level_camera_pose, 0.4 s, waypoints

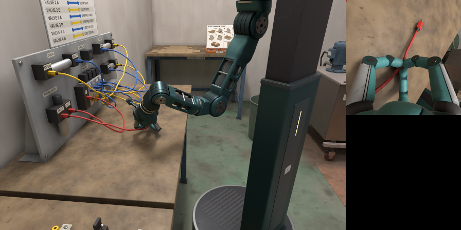R -106 472 926, 5 77 64, 94 -26 23, 2, tips 0 -11 136, 6 4 135, -9 5 136. Base. Camera 1290, -1 42 91, 100 2 0
R473618482505577564594474523002t500500500i500500500m500500500 B500500500

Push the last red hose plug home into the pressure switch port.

R473618482505577564594474523033t500486501i514508502m487508500
